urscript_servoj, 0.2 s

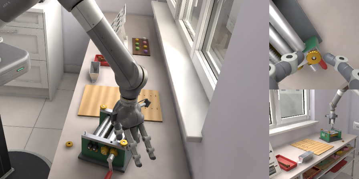R joints -17 45 -12 90 -2 53 13, 663 85 149, 0 0 -100, 89 -45 1, 37, tips 0 -31 176, 30 125 157, 0 29 178, -30 125 157. Torso joints 780. Base. Camera 961 -597 858, -32 78 -54, 89 44 10
servoj([-0.2936, 0.7900, -0.2144, 1.5705, -0.0405, 0.9318, 0.2182])
rq_move(193)
set_thumb([0.000, -0.031, 0.176])
set_index([0.030, 0.125, 0.157])
set_middle([0.000, 0.029, 0.178])
set_ring([-0.030, 0.125, 0.157])
set_torso([0.780])
set_base([0.000, 0.000, 0.0000])

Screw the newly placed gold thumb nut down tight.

servoj([-0.2160, 0.7850, -0.1053, 1.5633, -0.1501, 0.9341, -0.1426])
